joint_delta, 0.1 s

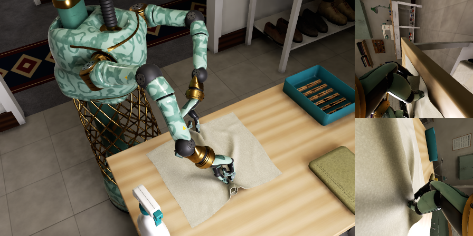R joints 115 9 -30 74 -82 42 29, 532 -322 791, 35 -33 -88, 67 74 0, 0, tips 14 39 102, 13 52 104, 6 38 53. L joints 99 -2 57 81 -7 -13 -131, 378 -164 791, 49 -47 -73, 68 73 -2, 15, tips 13 -20 104, 13 -59 105, 5 -36 61. Torso joints 566. Camera 591 -831 1626, -25 63 -73, 95 31 -6

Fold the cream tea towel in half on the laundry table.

R489502500491498497503500t500509496i502487496m500500500 L500503500496499493499504t500504500i500499500m500500501
